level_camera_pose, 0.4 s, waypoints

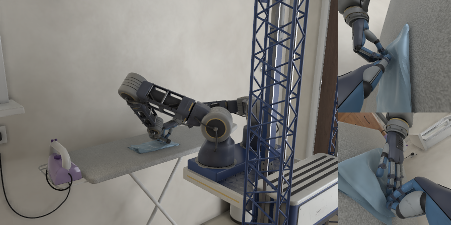R -32 605 1734, -31 95 -4, -86 -30 -42, 0, tips 12 38 103, 17 43 105, 3 45 105, -11 40 102. L -81 631 1639, -25 96 16, -23 10 -97, 24, tips 47 -87 62, 23 -120 82, 4 -129 85, -15 -121 82. Camera 1498, 0 25 97, 100 0 0
R492651683469595496414470458000t500500500i500500500m500500500r500500500 L480658660475596516477510403024t500500500i500500500m500500500r500500500

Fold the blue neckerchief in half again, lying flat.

R492652683469595496414470458000t502506498i500495498m500499500r500499500 L477653657475596516477510403023i499500500
